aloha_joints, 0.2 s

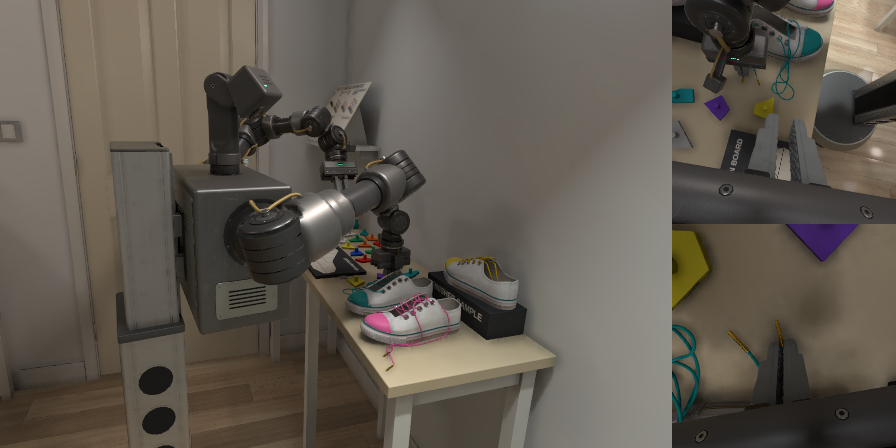R joints 106 -19 -124 64 -59 30 -92, 546 80 12, 0 0 -100, 100 -1 0, 3. L joints 130 52 -108 109 -60 47 67, 465 236 259, -6 -57 -82, -99 11 0, 12. Torso joints 609. Base. Camera -154 -898 507, 45 86 -25, 89 -46 4
[2.262, 0.915, -1.887, 1.904, -1.054, 0.815, 1.171, 0.11, 1.853, -0.332, -2.171, 1.125, -1.031, 0.528, -1.611, 0.02, 0.609, 0.000, 0.000, 0.000]

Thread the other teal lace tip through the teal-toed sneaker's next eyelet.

[2.263, 0.915, -1.886, 1.905, -1.054, 0.816, 1.171, 0.11, 1.866, -0.330, -2.166, 1.131, -1.038, 0.533, -1.610, 0.00, 0.609, 0.000, 0.000, 0.000]
